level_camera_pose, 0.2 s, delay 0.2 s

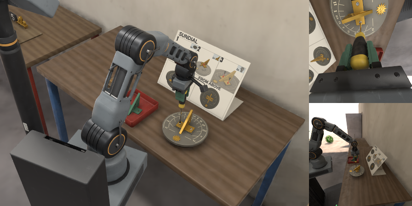R 145 925 1071, 1 100 0, -52 1 -86, 29. Base. Camera 1982, 2 67 74, 100 -3 0
R536731518501600500448501414029 B500500500

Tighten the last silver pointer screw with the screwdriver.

R537729518500600500413500450000
